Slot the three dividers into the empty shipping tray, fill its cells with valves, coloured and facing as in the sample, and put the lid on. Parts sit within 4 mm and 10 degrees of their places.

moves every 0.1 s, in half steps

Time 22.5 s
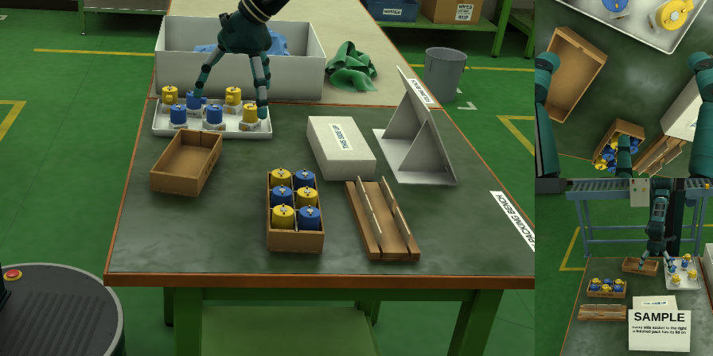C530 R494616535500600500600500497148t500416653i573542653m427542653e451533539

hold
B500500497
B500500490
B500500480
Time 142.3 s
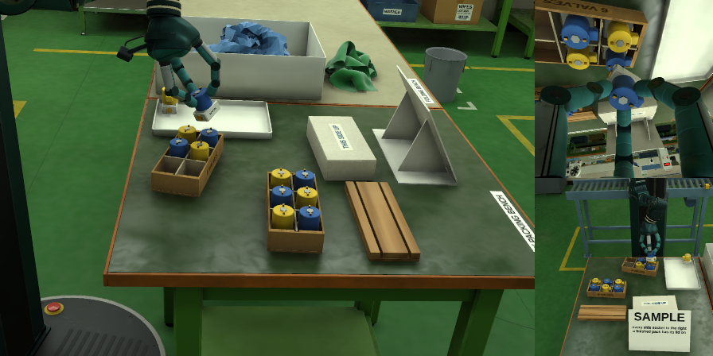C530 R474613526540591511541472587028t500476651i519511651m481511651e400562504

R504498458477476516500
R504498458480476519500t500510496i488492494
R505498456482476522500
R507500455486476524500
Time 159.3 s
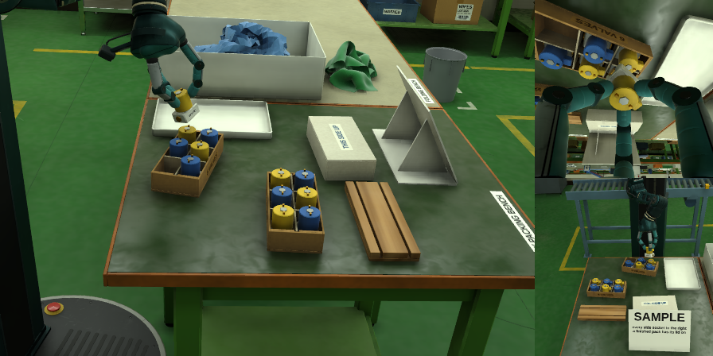C530 R465613524531595509521484596028t500477651i519511651m480511651e396561500

R503500469483474520500
R503500466485472523500
R501498460488472523500
R501498455491474520500
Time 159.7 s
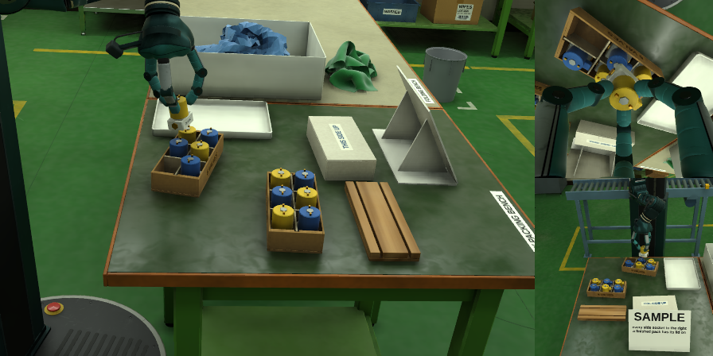C530 R465613516514599503502497600028t500477651i519511651m480511651e398562504

R500500450493478519500
R501500448496484517500
R499502449499488511500
R496512451499494506500
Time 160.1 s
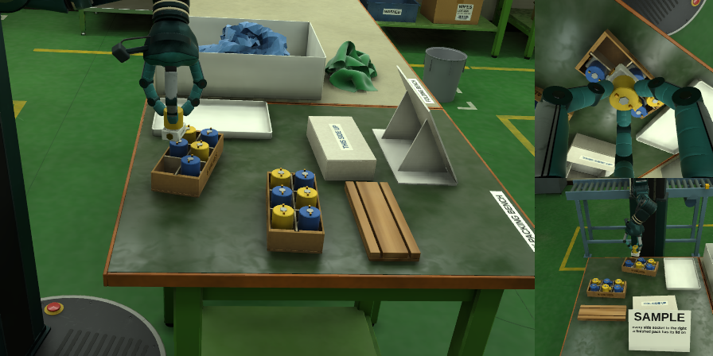C530 R465614505501600501489499599028t500477651i519511651m480511651e398562507

R493524457
R494532471
R497532487
R499526496498500501500i486493494
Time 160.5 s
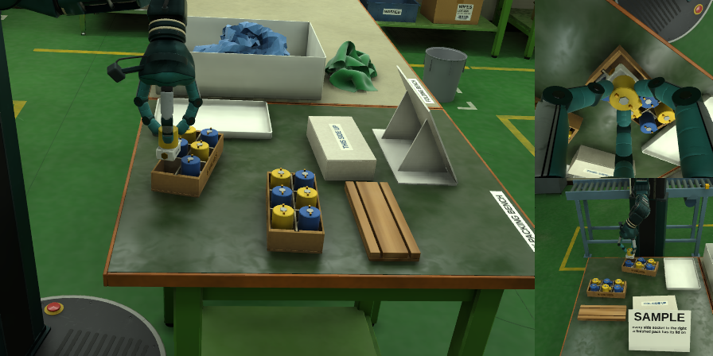C530 R464620498500600501488499599028t500477651i519511651m480511651e396562509

R499518498i486493494
R500510500t500509497i486493493
Ri486493493
Ri486493493
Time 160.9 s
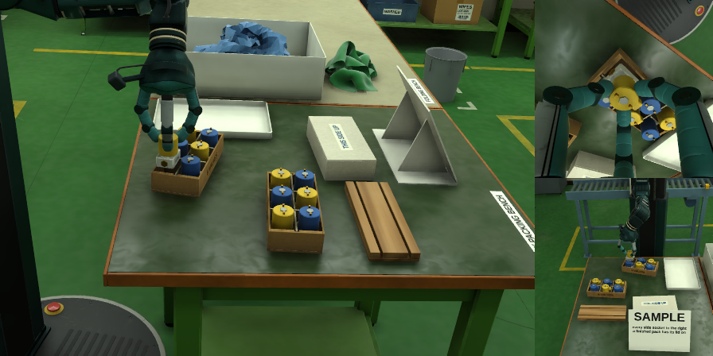C530 R464623498500600501488499599028t500477652i519511651m480511651e397562509

Ri486494493
R500498500t500509496i486494493
R501498502i486494493
Ri486494493
R501502502i486494493
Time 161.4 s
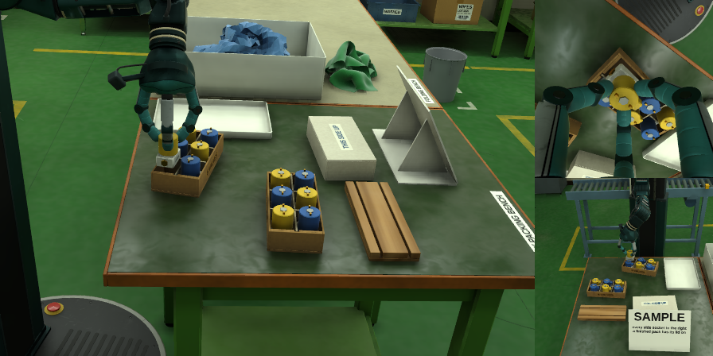C530 R464622498500600501488499599028t500477652i519511651m480511651e397562509

R500504503i486494493
R500504503i486494493
R500506500i486494493
R500508500i486494493
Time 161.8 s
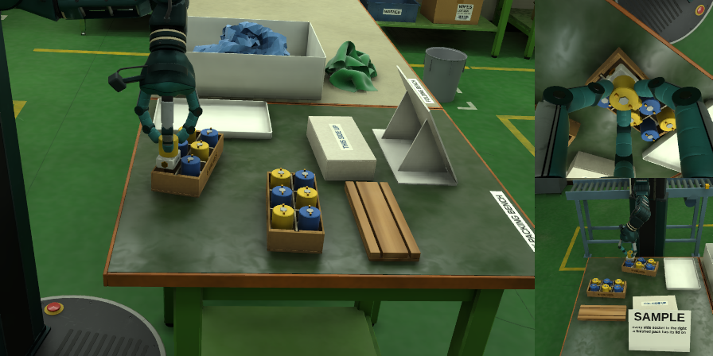C530 R464624498500600501488499599028t500477652i519511651m480511651e397562509

R500508500i486494493
R500508500i486494493
R500508500i486494493m514491492
R501510502i486494493
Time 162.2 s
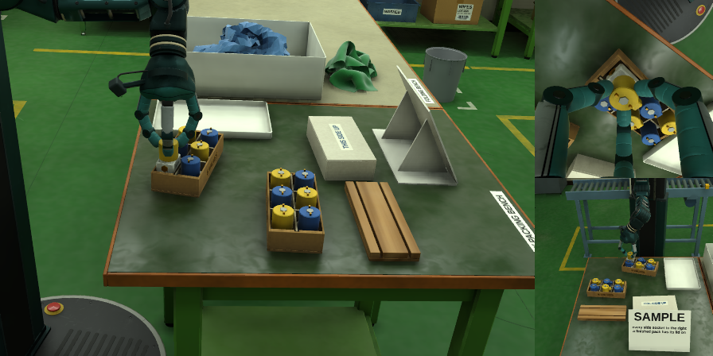C530 R464626498500600501488499599028t500477652i519511651m480511651e397562509

R501510502i486494493
R500508500i486494493m513491493
R500508500i486494493m513491493
R500510500i486494493m513491493
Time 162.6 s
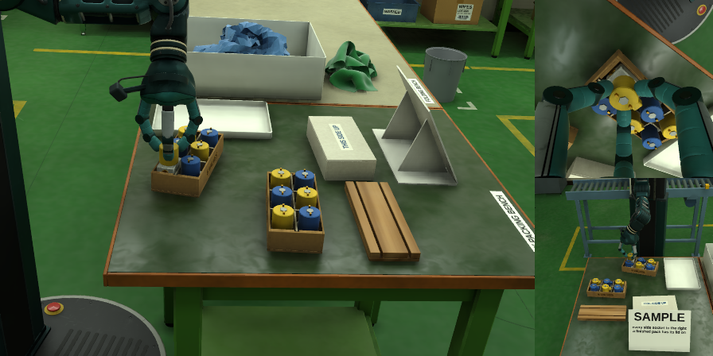C530 R464628498500600501488499599028t500477652i519511651m481511651e397562509

R500510500i486494493m513491493
R499510498i486494493m513491493
R500510500i486494493m513491493
R500510500i486494493m513491493
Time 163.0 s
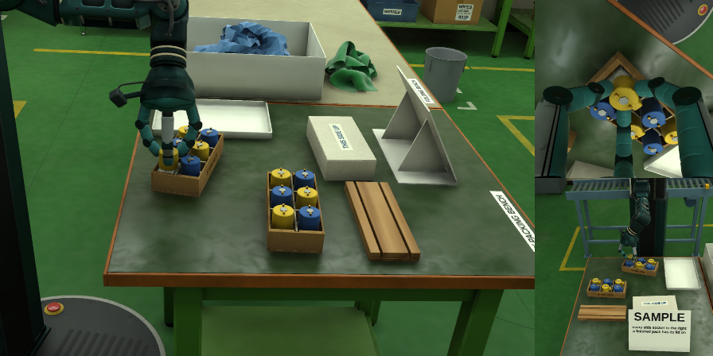C530 R464630498500600501488499599028t500477652i519511651m481511651e398562509

R500510500i486494493m513491493
R500508500i486494493m513491493
R500504500i486494493m513491493
Ri486494493m513491493
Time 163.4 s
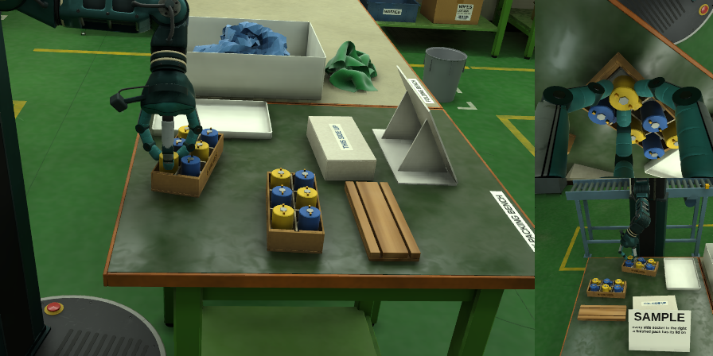C530 R464632498500600501488499599028t500477652i519511651m481511651e398562509

R500500500i486494494m513491493
Ri486494494m513491493
Ri486494493m513491493
R500500500t500508497i487494494m512492494
Rt500504499i494497498m505496498
Rt500499500i501500500m499500500
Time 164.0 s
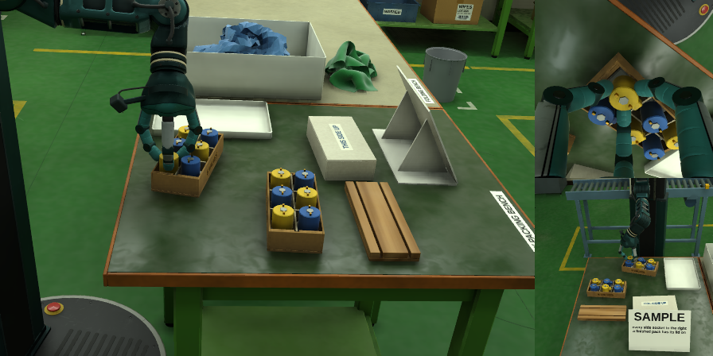C530 R464632498500600501488499599029t500477652i520511651m480511651e398562509

hold
Rt500498500i501501500m499501500
Ri501501500
hold
hold
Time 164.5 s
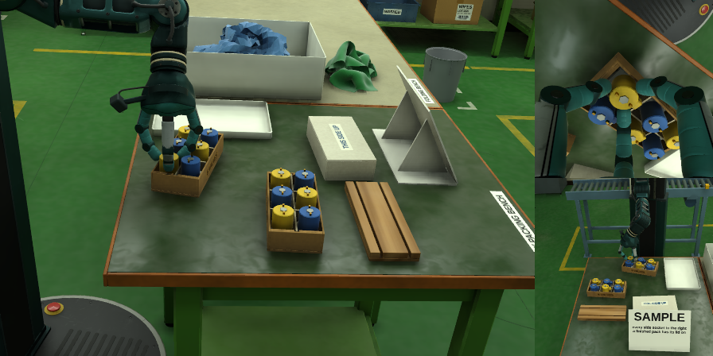C530 R464632498500600501488499599034t500475652i522513652m478513652e398562509

hold
hold
R500492500
R500484500
R500476500t500499500
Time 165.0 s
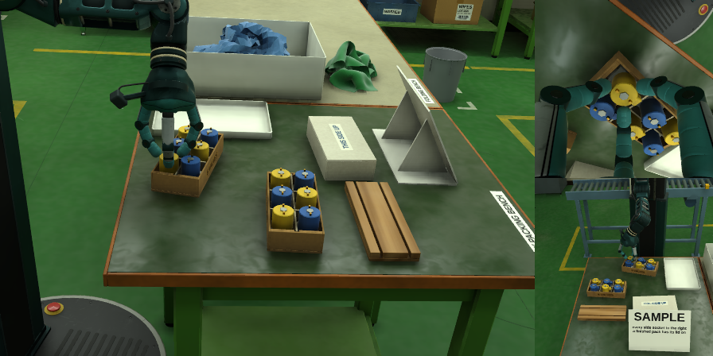C530 R464630498500600501488499599034t500475652i522513652m478512651e398562509

R500470500t500497500i502501500m498501500
R507462502500498500500t500495500i505503500m495503500
R514458507500496500500t500497501i503502501m496502501
R524462514500494500500t500493501i507504501m493504501
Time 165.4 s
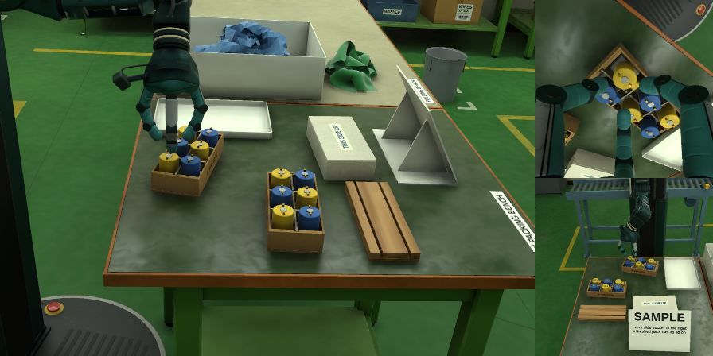C530 R466622499500600501486499599043t500470653i526515652m474515652e398562509

R531470518500492500500t500497500i503502500m497502500
R539476522500492500500t500492500i507504500m493504500
R542480525500490500500t500499500i502501500m498501500
R540484524500490500500t500494500i505503500m494503500
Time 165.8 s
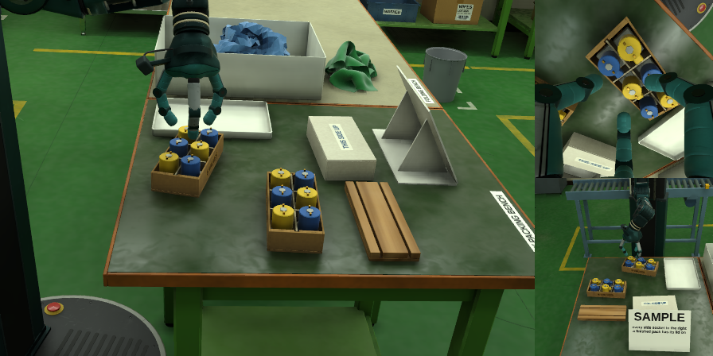C530 R475617504500600500480500598055t500464653i531518652m469518652e405563509

R539488522500490500500t500498500i502501500m498501500
R542492522500490500500t500492500i507504500m493504500
R545492523500490500500t500498500i502501500m498501500
R546492521500492500500t500494500i506503500m494503500
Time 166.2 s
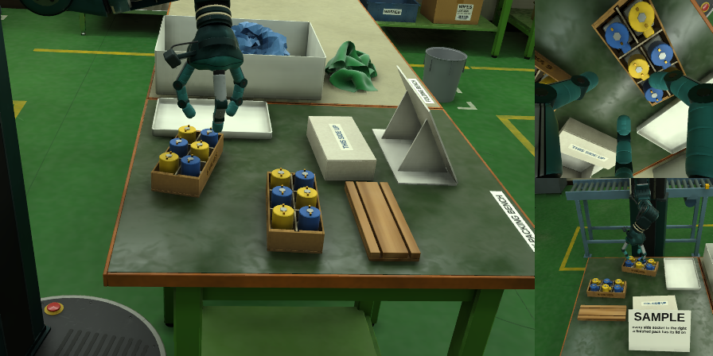C530 R484615509500600500473500596066t500458653i536521652m464521652e414563511

R546492521502492499500t500498500i502501500m498501500
R545494523502490499500t500493500i507504500m493504500
R545494523500490500500t500498500i502501500m498501500
R546494521500492500500t500494500i506503500m494503500
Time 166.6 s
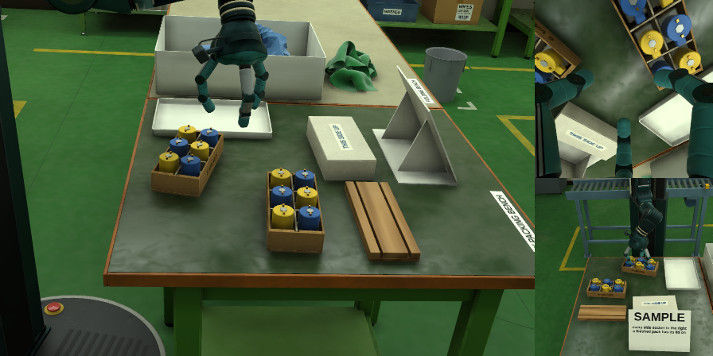C530 R494613514500600500466500594077t500453653i541523652m459523652e423562513

R546494521500492500500t500498500i502501500m498501500
R545496523500490500500t500493500i507504500m493504500
R543496521502492499500t500498500i502501500m498501500
R543496521502492499500t500493500i506503500m494503500
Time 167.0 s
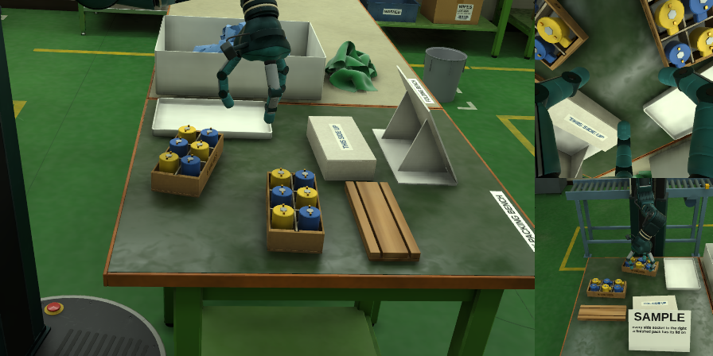C530 R503613519500600501460499592088t500448653i545526653m455526652e432561516

R545496523500492500500t500498500i502501500m498501500
R545496520500492500500t500493500i507504500m493504500
R547494519500492500500t500498500i503501500m497501500
R545496517500492500500t500493500i506504500m494504500
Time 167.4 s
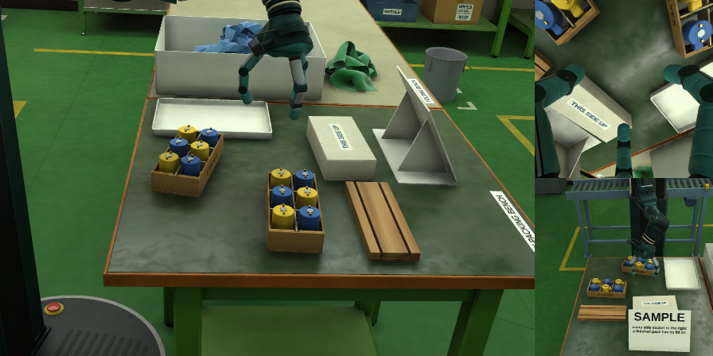C530 R513612523499600500455499589100t500442653i550529653m450529652e442558519

R547496519500492497500t500497500i502501500m498501500
R547496519500492497500t500493500i506504500m494504500
R548496520500492500500t500499500i502501500m498501500
R548496520500492500500t500494500i506503500m494503500
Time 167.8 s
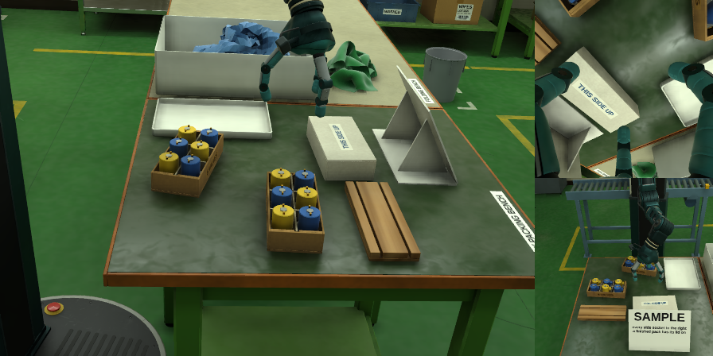C530 R524611527499600500449499586110t500437653i555532653m445532653e451553522

R548494520502492499500t500499500i501501500m499501500
R547496519502494499500t500494500i505503500m495503500
R547498519499494498500t500499500i501501500m499501500
R547498519499492498500t500493500i506503500m494503500
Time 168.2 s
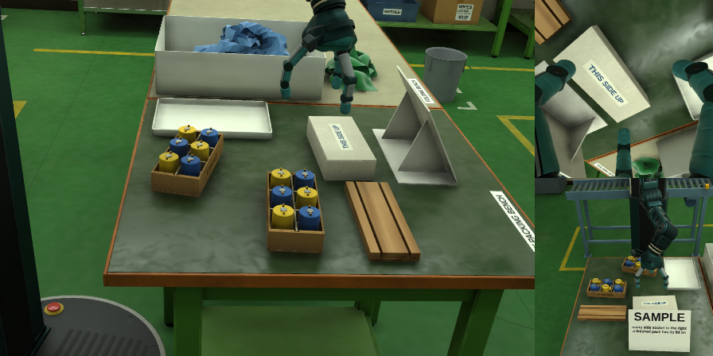C530 R534610532500600500445500583119t500432653i559534653m441534653e460547526

R547496519502492499500t500498500i502501500m498501500
R547498516502494499500t500494500i506503500m494503500
R547500516500494497500t500490499i509505499m491505499
R543500514499494498500t500490500i511506500m489506500
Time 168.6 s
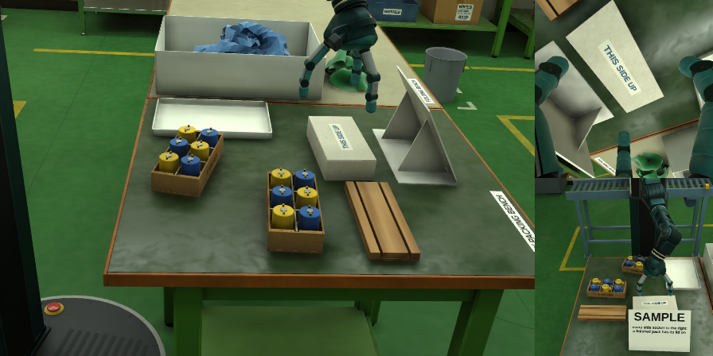C530 R544610535500600501440500580139t500422653i567539653m433539653e471537529

R536498512500496500500t500491500
R525498508502498499500t500496500i503502500
R515498503500498497500
R507498502500498497500
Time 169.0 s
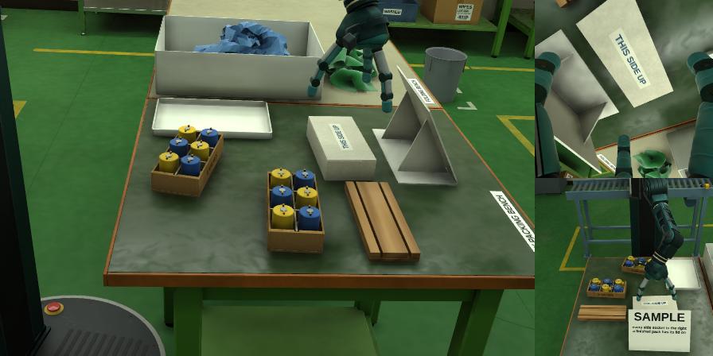C530 R549610537501600501439500579148t500416653i573542653m427542653e479527532

hold
hold
hold
R500502500
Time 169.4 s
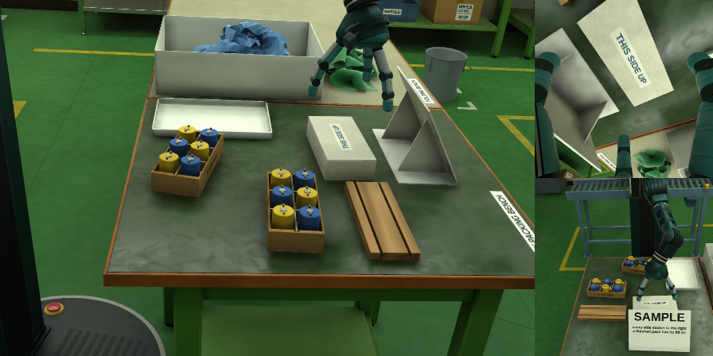C530 R549610537502600501439500579148t500416653i573542653m427542653e479528532

R500510500e500508500
R500522500e500522500
R499536498e503532500
R500548500e514520504
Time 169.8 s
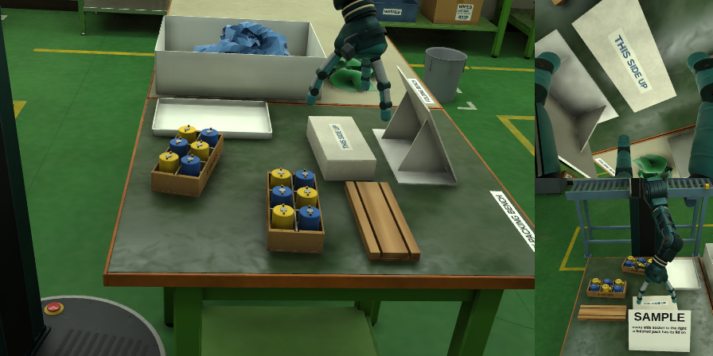C530 R548616537501600501439500579148t500416653i573542653m427542653e479531532

R503548500e514518504
R503544500e510526502
R500542500e501540502
R500540500e500540500
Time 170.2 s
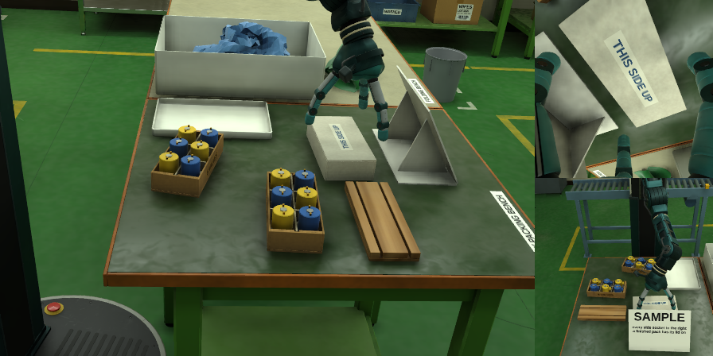C530 R549626537501600501439500579148t500416653i573542653m427542653e481537532

R500538500e497544500
R500538500e499544498
R500542500e500540500
R500538500e493554498
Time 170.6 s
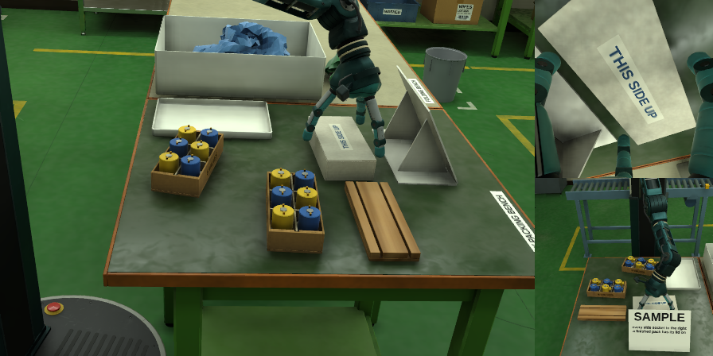C530 R549635537501600501439500579148t500416653i573542653m427542653e481546532

R500524500e483564496
Re489538496
R500500500
hold
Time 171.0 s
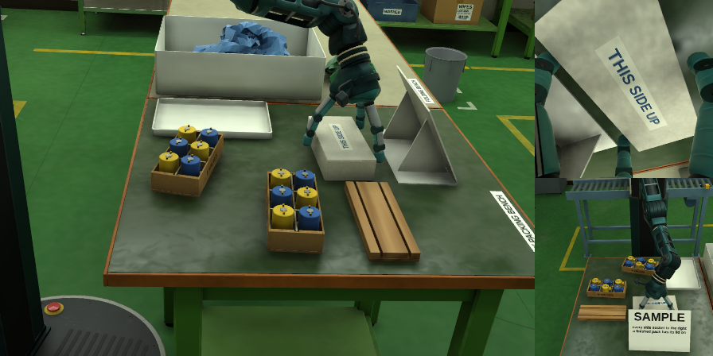C530 R549636537502600501439500579148t500416653i573542653m427542653e479554532

hold
Rt500501500
Rt500505500i496498500m504498500
hold
Rt500504500i496498500m503498500
Rt500503500i497498500m503498500
Ri497498500m503498500
Rt500502500i497498500m503498500
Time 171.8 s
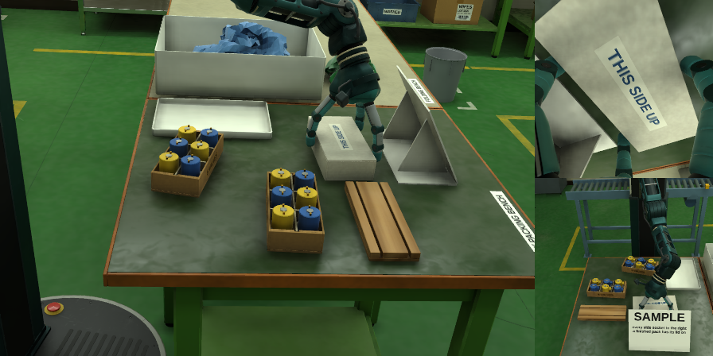C530 R549637537502600501439500579135t500424653i565538653m434538653e479554532

Rt500503499i497498499m503498499
Ri497498499m503498499
Rt500503500i497498500m503498500
Rt500503500i499500500m504497500
Rt500504500m501500500
Rt500504500
Rt500504500
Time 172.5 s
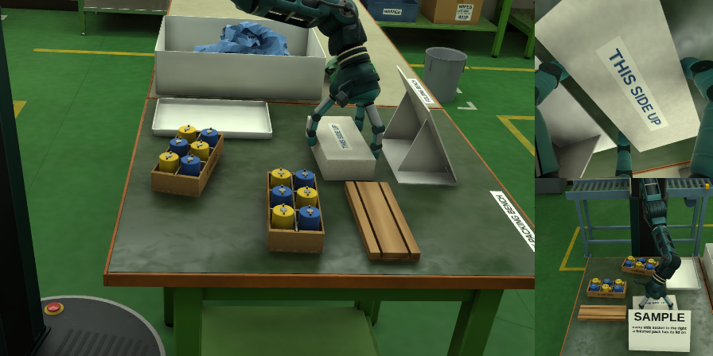C530 R549637537502600501439500579128t500429652i564537652m438536652e479554532

hold
Rt500503500
Rt500501501i494496502m505497501
Rt500507502i486492503m513493502
Rt500513502i479488503m519489502
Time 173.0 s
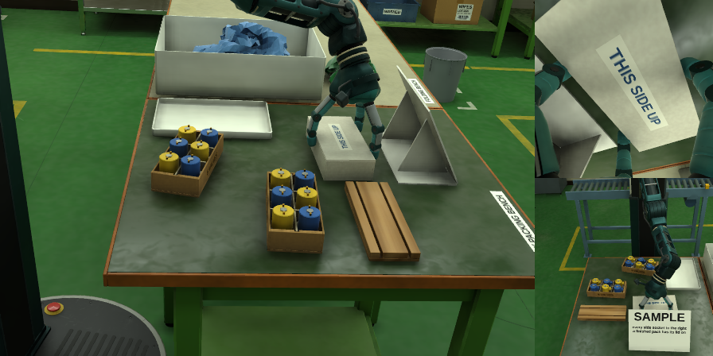C530 R549637537502600501439500579122t500432653i563537653m441534653e479554532

Rt500514501i478488502m518490501
Ri477486501
Ri478487501m516491500
Ri478487502
hold
R500496500t500508500m514492500e500498500
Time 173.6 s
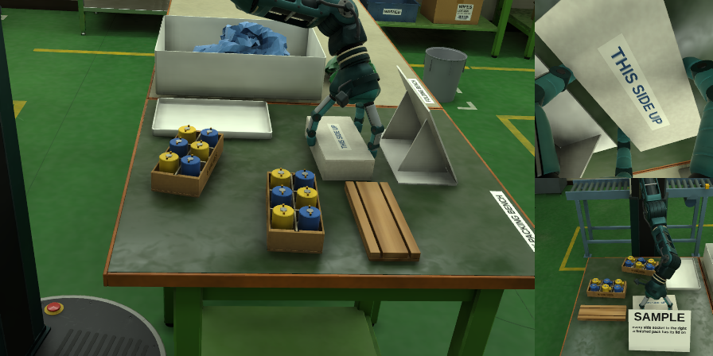C530 R549637537502600501439500579117t500437653i564537652m445532653e479554532

R500482500e500484500
R500464500e497470500
R499450498e493466498
R497444500i477487502m514493500e492468496
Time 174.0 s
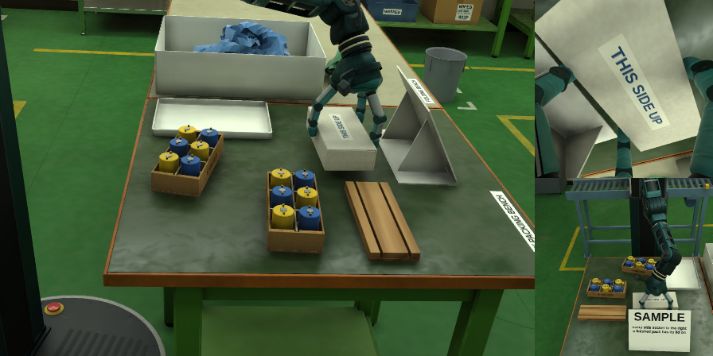C530 R549630537501600501439500579117t500437653i564537652m445532653e478549532

R500450500m515493500e496462498
R500460500m515494500e500458500
R500462500m515494500e503458500
R500468500m515494500e507450502
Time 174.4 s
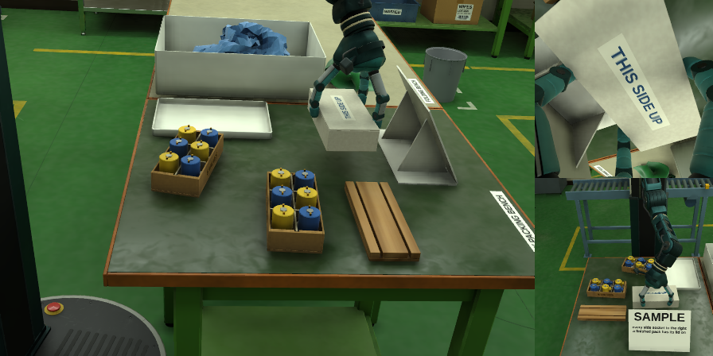C530 R549620537502600501439500579117t500437653i564537652m445532653e478541531

Rm515494500e510458502
Rm515495500
Rm515495500
Rm515495500
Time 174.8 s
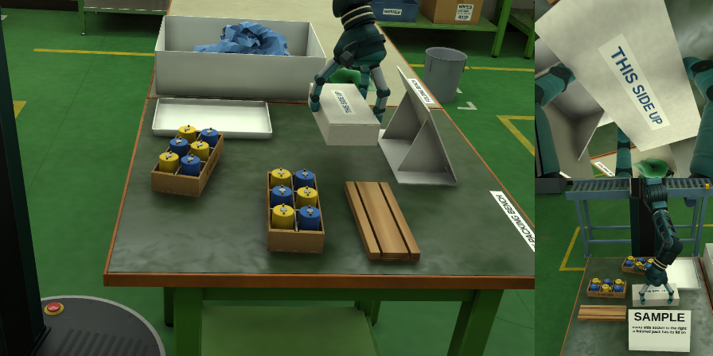C530 R549618537502600501439500579117t500437653i564537652m445532653e479535532

Rm515495500
Rm515495500
R496498498m516495500
R492498496m516496500
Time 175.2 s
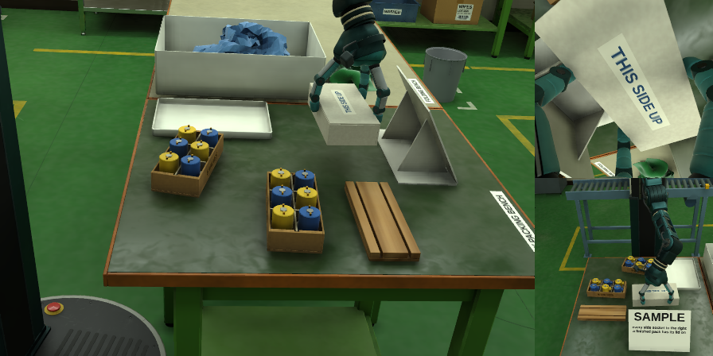C530 R548618537501600501439500579117t500437653i564537652m445532653e478536532

R485500494500502500500m516496500
R480500491500504500500t501508500m516496500
R473500489t501508500m516496500
R467500488500504500500t501508500m516497500
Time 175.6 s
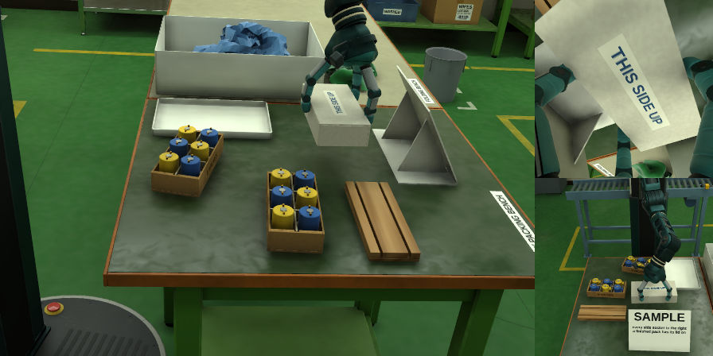C530 R543618535502600501440500580117t500437653i564537652m445532653e472545529

R461500488500504500500m516497500
R459498488500504500500m516497500
R456500485500504500500m516497500
R456500485500506500500m516497500
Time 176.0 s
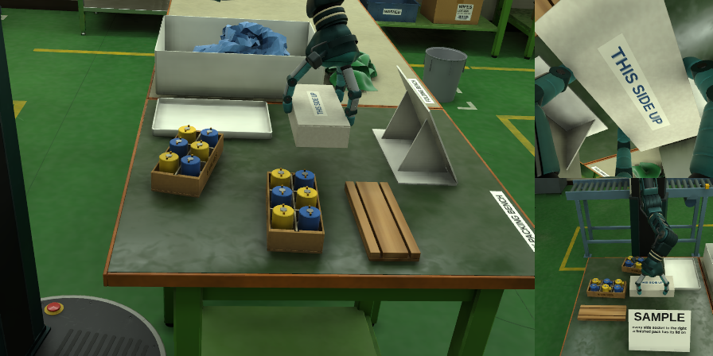C530 R534618532502600501443500582117t500437653i564537652m445532653e462554526

R457500486500506503500t501507500m516497500
R457498486500504503500t501507500m516497500
R457500486500504500500m516498500
R456502485500506500500m516498500
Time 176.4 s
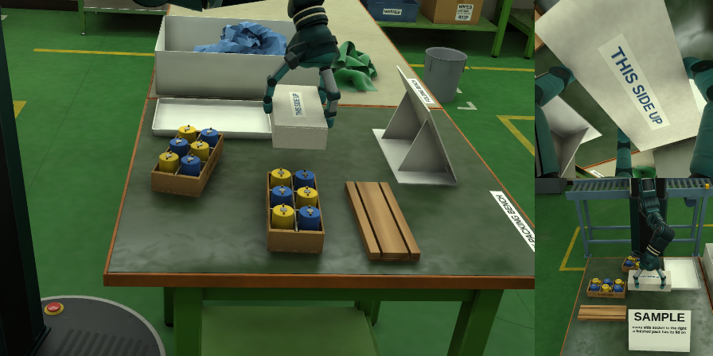C530 R525618529502600501446500584117t500437653i564537652m445532653e453560523

R457500486500506500500m516498500
R459498485500504500500m516498500
R458498483498504501500t501507500i476487502m516498500
R458500483498506501500t501507500i476487502m516498500
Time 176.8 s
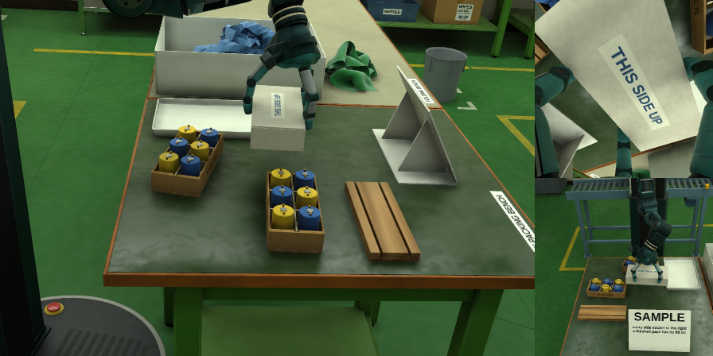C530 R516617525502600500450501586117t500437653i564537652m445532653e444565520

R458500483500506500500t501507501i476487502m516498500
R456498485501504502500t501507501i476487502m516498500
R454498486501504502500t501507501i476487502m516499500
R457500486500506500500t501507500i476487502m516499500
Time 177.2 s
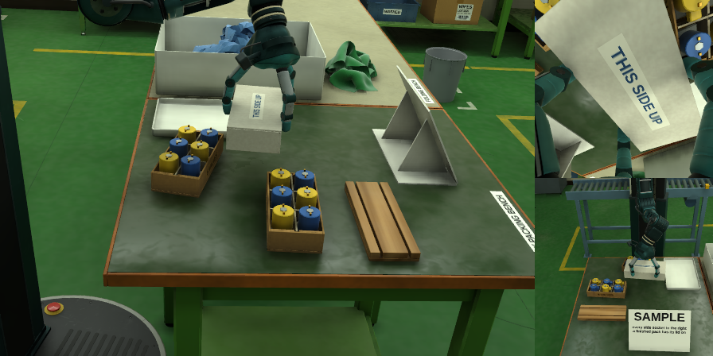C530 R506617522502600501453500588117t500437653i564537652m445532653e435568518

R456500485498506501500t501507500i476487502m516499500
R456500485498504501500t501507500i476487502m516499500
R456502485500504500500t501507500i476487502m516499500
R457502486500506500500t501507500i476487502m516499500
